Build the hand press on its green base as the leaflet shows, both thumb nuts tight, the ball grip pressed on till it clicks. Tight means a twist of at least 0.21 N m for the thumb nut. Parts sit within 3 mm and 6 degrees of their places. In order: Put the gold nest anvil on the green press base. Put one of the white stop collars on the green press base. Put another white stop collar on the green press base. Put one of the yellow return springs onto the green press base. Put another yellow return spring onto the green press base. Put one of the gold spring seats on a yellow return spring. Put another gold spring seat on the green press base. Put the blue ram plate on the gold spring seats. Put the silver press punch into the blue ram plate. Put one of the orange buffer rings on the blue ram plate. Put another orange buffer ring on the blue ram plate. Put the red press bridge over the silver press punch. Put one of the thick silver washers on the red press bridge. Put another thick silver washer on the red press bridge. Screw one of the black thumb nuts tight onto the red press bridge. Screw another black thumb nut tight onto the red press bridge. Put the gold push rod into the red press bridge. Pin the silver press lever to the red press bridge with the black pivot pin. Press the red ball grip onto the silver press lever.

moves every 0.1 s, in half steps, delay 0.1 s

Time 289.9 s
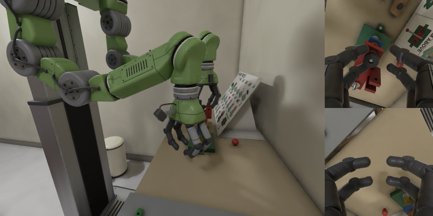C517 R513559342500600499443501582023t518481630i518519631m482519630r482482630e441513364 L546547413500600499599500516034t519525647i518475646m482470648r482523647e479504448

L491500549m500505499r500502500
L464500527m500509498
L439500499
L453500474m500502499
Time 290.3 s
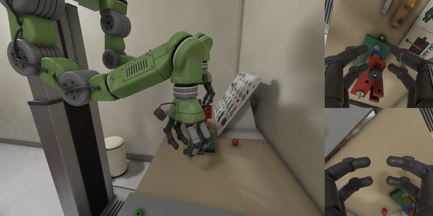C517 R513559343500600499442501582023t518481630i518519631m482519630r482482630e441513364 L541547419500600499599500516034t519525647i518475646m482475647r482525646e475505451

L486498460m500499500
L500498451
L503500449r500492499
L533502472r500487498
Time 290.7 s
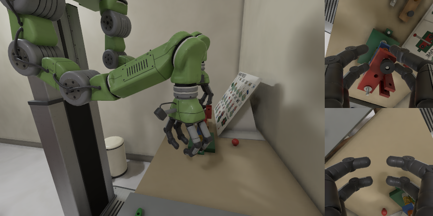C517 R513559343500600499442501582023t518481630i518519631m482519630r482482630e441513364 L538547412501600500599499517034t519525647i518475646m482475646r482535648e473506449

L561502501500502500500r500487498
L547500528r500496499
L509500540r500501500
L493500548
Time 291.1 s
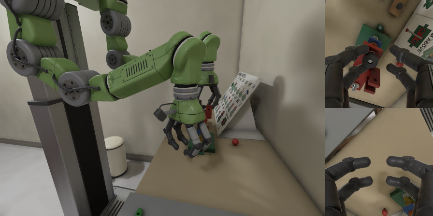C517 R513559342500600499443501582023t518481630i518519631m482519630r482482630e441513364 L546547412500600499599500515034t519525647i518475646m482470647r482523646e479505447

L490498552m500506499
L463500532m500509499
L435500504m500508499
L451500478m500502500r500501500
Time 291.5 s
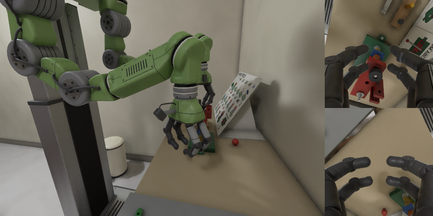C517 R513559343500600499442501582023t518481630i518519631m482519630r482482630e441513364 L541548419501600499599500516034t519525647i518475646m482475646r482524646e475506451

L487498462m500499500
L504498451
L506500445
L533500468r500488499
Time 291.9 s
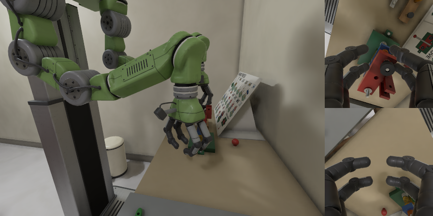C517 R513559343500600499442501582023t518481630i518519631m482519630r482482630e441513364 L538547412501600500599499516034t519525647i518475646m482475646r482535648e473506450

L562498498r500487498
L546494529r500495499
L511496544r500501500
L493498553r500502501
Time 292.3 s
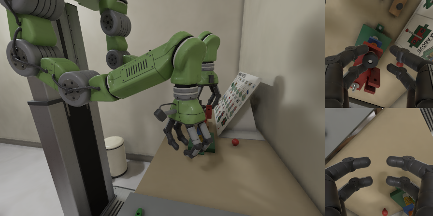C517 R513559342500600499443501582023t518481630i518519631m482519630r482482630e441513364 L546547412500600500599500515034t519525647i518475646m482471647r482523646e480505446

L497498553m500507499
L502500535m500510499r500501500
L505500513m500508499
Lm500502500
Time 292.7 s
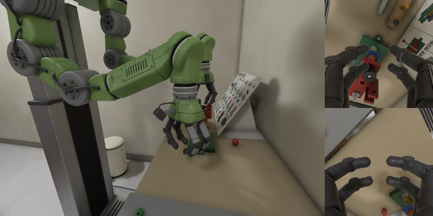C517 R512559343500600499442501582023t518481630i518519631m482519630r482482630e441513364 L546547420501600499599500516034t519525647i518475646m482475647r482525647e477505451

Lm500499500
hold
hold
Lm500498500
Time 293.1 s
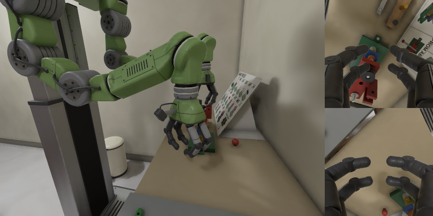C517 R513559342500600499442501582023t518481630i518519631m482519630r482482630e441513364 L546547420500600500599500516034t519525647i518475646m482476647r482525646e478505451

L496498500
Lm500499500
hold
hold
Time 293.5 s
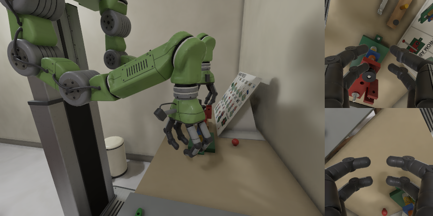C517 R513559342500600499442501582023t518481630i518519631m482519630r482482630e441513364 L546547420500600500599500516034t519525647i518475646m482475647r482525646e477505451

L458500497
L428500489
L445500476
L486498462
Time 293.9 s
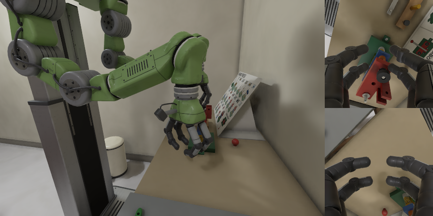C517 R512559342500600499442501582023t518481630i518519631m482519630r482482630e441513364 L536547418501600500599499516034t519525647i518475646m482475647r482526647e470507452

L505498453
L509498446r500494499
L537500466r500487498
L560500495r500486498
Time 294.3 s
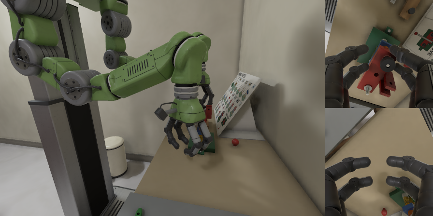C517 R513559343500600499442501582023t518481630i518519631m482519630r482482630e441513364 L539547410500600500599500516034t519525647i518475646m482475647r482532647e474506448

L544498525r500494499
L510496542r500500501
L492496551m500501500r500502501
L490496552m500507499
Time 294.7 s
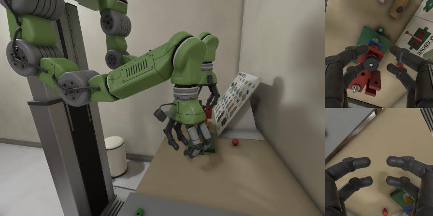C517 R512559342500600499443501582023t518481630i518519631m482519630r482482630e440513363 L545547414500600500599500516034t519525647i518475646m482469648r482523647e479505447

L462498528m500509499r500501500
L436500498m500506499
L451500473m500501500
L486500460m500499500
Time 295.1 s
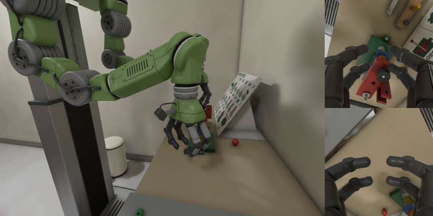C517 R513559343500600499442501582023t518481630i518519631m482519630r482482630e441513364 L537547418501600499599499516034t519525647i518475646m482476647r482525647e472507452

L504500451
L507502447
L533504468r500487498
L561500496r500487497
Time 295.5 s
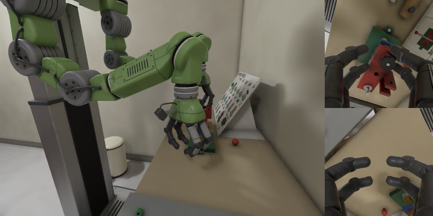C517 R513559343500600499442501582023t518481630i518519631m482519630r482482630e441513364 L539548410500600500599500516034t519525647i518475646m482475647r482531648e474507448

L546498524r500495499
L510498542r500501500
L492498551
L490498552
